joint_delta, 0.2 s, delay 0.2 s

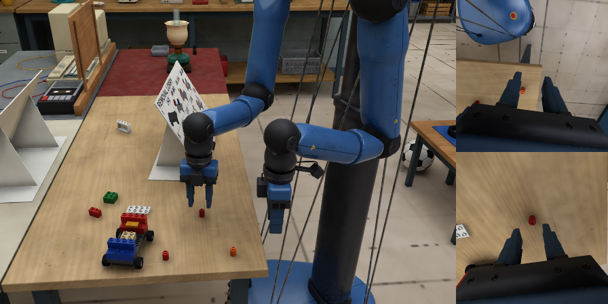R joints -37 7 95 0 -101 -25, 402 25 57, 1 1 -100, -88 48 0, 38. L joints 8 -21 133 0 -112 -31, 292 243 117, 0 0 -100, 39 92 0, 38. Torso joints 764. Base. Camera 691 916 737, -33 -81 -49, -93 38 1

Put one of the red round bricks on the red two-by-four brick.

R497493455500551502500 L500501499500500499500 B500500500
